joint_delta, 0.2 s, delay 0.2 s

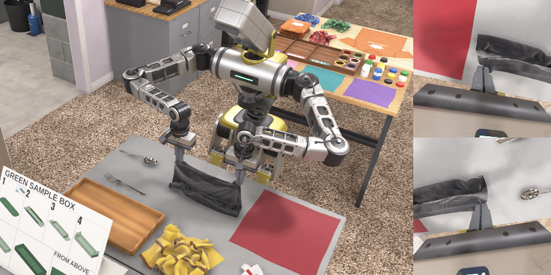R joints 79 34 -84 109 -98 93 -109, 399 -100 942, -1 0 -100, 5 -100 0, 2. L joints 72 43 -76 116 79 -97 75, 383 145 943, 0 0 -100, 6 -100 0, 2. Torso joints 433. Base. Camera 1433 566 1952, -71 -38 -59, -50 86 5

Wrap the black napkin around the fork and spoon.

R505458499376494488419498 L519466485383495521422498 T499 B500500500
